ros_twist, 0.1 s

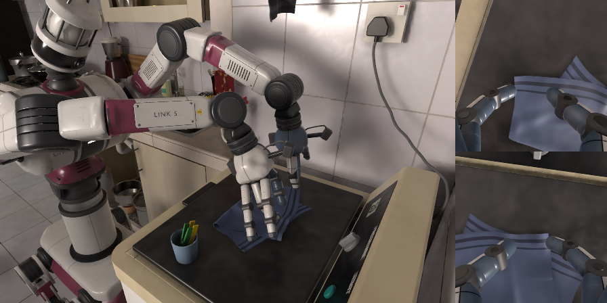R 767 99 71, 48 12 -87, 24 -97 -1, 33, tips 0 -26 145, 23 102 129, 0 24 146, -23 102 129. L 737 258 48, 18 7 -98, 35 -94 0, 33, tips 0 27 145, 23 -100 131, 0 -24 147, -23 -100 131. Camera 988 -352 459, -55 70 -46, 80 60 -3

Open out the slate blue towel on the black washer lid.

right_twist: {linear: {x: 0.009, y: 0.008, z: -0.073}, angular: {x: -0.01, y: 0.07, z: -0.19}}
right_gripper: {position: 0.033}
right_thumb: {thumb_x: 0.000, thumb_y: 0.000, thumb_z: 0.000}
right_index: {index_x: 0.000, index_y: 0.000, index_z: 0.000}
right_middle: {middle_x: 0.000, middle_y: 0.000, middle_z: 0.000}
right_ring: {ring_x: 0.000, ring_y: 0.000, ring_z: 0.000}
left_twist: {linear: {x: 0.001, y: -0.008, z: -0.010}, angular: {x: -0.02, y: 0.07, z: -0.03}}
left_gripper: {position: 0.033}
left_thumb: {thumb_x: 0.000, thumb_y: 0.000, thumb_z: 0.000}
left_index: {index_x: 0.000, index_y: 0.000, index_z: 0.000}
left_middle: {middle_x: 0.000, middle_y: 0.000, middle_z: 0.000}
left_ring: {ring_x: 0.000, ring_y: 0.000, ring_z: 0.000}
